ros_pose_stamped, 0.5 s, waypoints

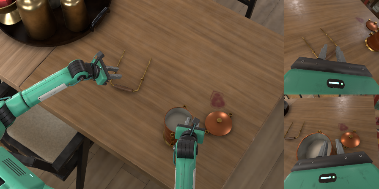R 698 -340 925, 80 18 -57, 22 -98 0, 28. L 785 56 911, 58 -51 -64, -66 -75 0, 30. Camera -92 -575 2714, 40 24 -88, 43 -90 -4
right_pose: {position: {x: 0.6980, y: -0.3404, z: 0.9248}, orientation: {x: -0.880, y: -0.099, z: -0.462, w: 0.051}}
right_gripper: {position: 0.0278}
left_pose: {position: {x: 0.7855, y: 0.0561, z: 0.9112}, orientation: {x: 0.848, y: -0.318, z: 0.396, w: 0.150}}
left_gripper: {position: 0.0302}

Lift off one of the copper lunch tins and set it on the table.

right_pose: {position: {x: 0.6974, y: -0.3405, z: 0.9292}, orientation: {x: -0.881, y: -0.099, z: -0.460, w: 0.052}}
right_gripper: {position: 0.0000}
left_pose: {position: {x: 0.7854, y: 0.0567, z: 0.9111}, orientation: {x: 0.848, y: -0.318, z: 0.396, w: 0.150}}
